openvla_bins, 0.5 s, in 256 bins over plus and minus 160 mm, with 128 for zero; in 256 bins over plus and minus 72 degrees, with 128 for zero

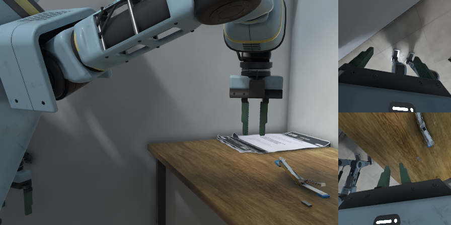R 190 39 815, 0 99 14, 99 2 -15, 26. L -486 297 1142, 0 99 14, 89 7 -45, 110. Camera 1055, 0 -99 -14

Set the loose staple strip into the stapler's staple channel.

157 151 112 128 230 142 59 128 128 128 128 128 128 255
